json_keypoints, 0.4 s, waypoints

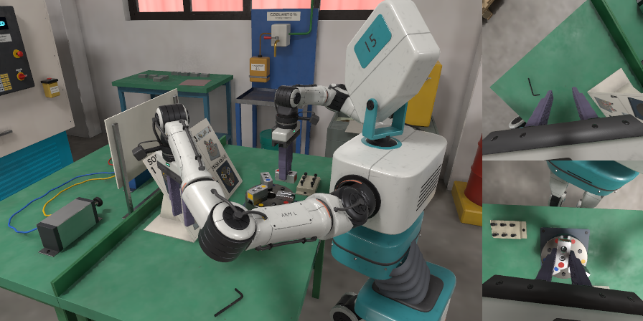R 350 36 167, 0 0 -100, -25 97 0, 31. L 379 441 198, 0 0 -100, 99 -16 0, 50. Base. Camera -234 885 697, 61 -67 -42, -74 -67 -2
{"right": {"points": [350.1, 36.2, 287.1, 356.4, 11.3, 167.2, 343.6, 60.3, 167.0]}, "left": {"points": [379.4, 440.7, 318.2, 413.8, 435.0, 198.3, 345.0, 446.1, 198.2]}, "base": [0.0, 0.0, 0.000]}

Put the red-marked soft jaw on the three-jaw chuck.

{"right": {"points": [346.6, 41.4, 268.4, 349.9, 32.4, 148.3, 342.9, 51.3, 148.4]}, "left": {"points": [379.6, 440.3, 318.3, 414.0, 434.6, 198.3, 345.2, 445.7, 198.3]}, "base": [-0.1, 0.0, 0.000]}
